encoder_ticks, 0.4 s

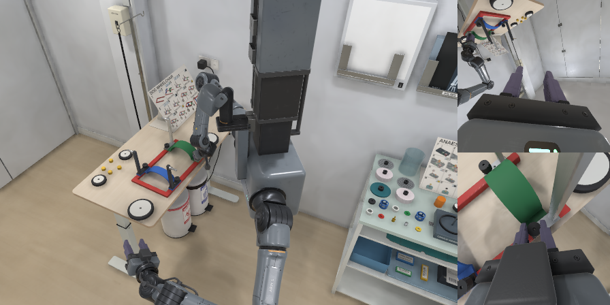R joints -50 117 -8 134 -56 -60 -141, 253 -546 940, 27 -63 -73, -92 -38 -2, 27. L joints 23 58 -9 113 -49 25 35, 515 199 1219, 37 -92 -16, 85 26 45, 44. Torso joints 481. Base. Camera 284 913 2228, -11 -74 -66, -99 15 -1
1483,3384,1959,3569,1407,1368,443,27,2311,2709,1951,3330,1489,2336,2448,44,481,0,0,2048

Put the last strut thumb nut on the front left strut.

1481,3383,1957,3566,1418,1370,434,37,2312,2710,1951,3330,1488,2335,2449,44,480,0,0,2048
